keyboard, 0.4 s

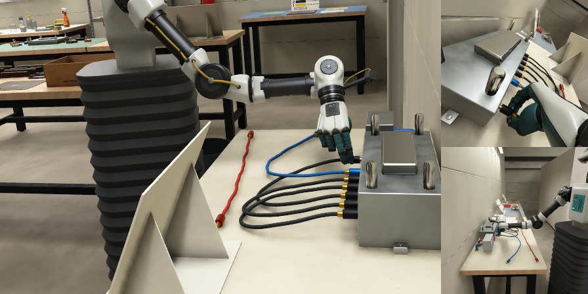R 270 465 1343, 17 98 -5, -27 -1 -96, 11, tips 15 31 124, 23 59 126, 8 56 125, -10 43 56, -22 42 51. Base. Camera 521, -3 29 96, 100 9 0

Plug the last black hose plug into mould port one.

> d9 r1 s1 x11
